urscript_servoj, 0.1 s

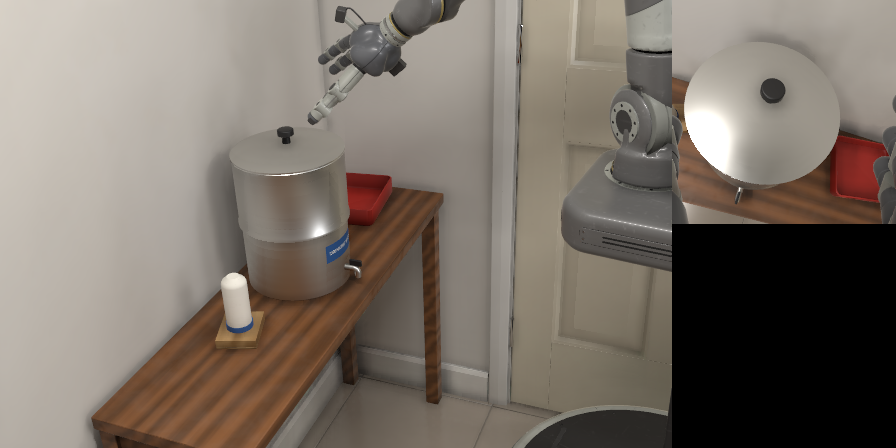R joints 37 3 44 125 20 3 50, 658 78 1088, 75 14 -65, 33 -93 18, 152, tips 0 -92 176, 30 90 178, 0 90 178, -30 90 178. Torso joints 705. Base. Camera -245 1401 1640, 50 -73 -47, -84 -53 -7
servoj([0.6441, 0.0604, 0.7652, 2.1842, 0.3488, 0.0610, 0.8803])
rq_move(0)
set_thumb([0.000, -0.092, 0.176])
set_index([0.030, 0.090, 0.178])
set_middle([0.000, 0.090, 0.178])
set_ring([-0.030, 0.090, 0.178])
set_torso([0.705])
set_base([0.000, 0.000, 0.0000])

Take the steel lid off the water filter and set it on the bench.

servoj([0.4209, 0.0766, 0.5557, 2.1784, 0.2993, 0.0260, 0.9928])
set_base([0.000, 0.000, -0.0001])
